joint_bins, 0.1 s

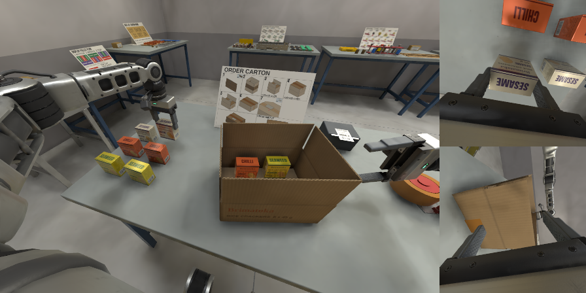R joints 50 45 -34 64 133 -106 5, 455 -235 178, -28 93 -24, -7 23 97, 110. L joints 91 53 -92 68 90 -86 14, 540 394 114, 5 0 -100, 2 100 0, 74. Torso joints 333. Base. Head 18 42. Camera 120 26 452, 71 23 -67, 31 -95 0

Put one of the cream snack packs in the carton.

129 129 128 129 129 128 130 255 146 128 120 134 137 118 137 149 126 128 128 128 128 128
